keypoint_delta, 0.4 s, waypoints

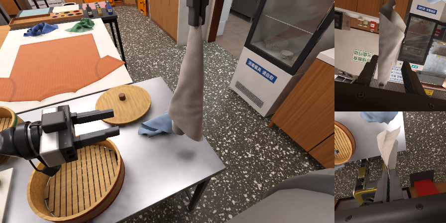R 52 100 311, 6 99 -13, 90 0 43, 2. L -125 279 219, 89 17 42, -43 0 90, 45. Base. Head -24 48. Camera 1322, 0 74 67, 100 0 0

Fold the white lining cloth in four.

R496502499515501503501501508 L500499500500503500500502500 B500500500
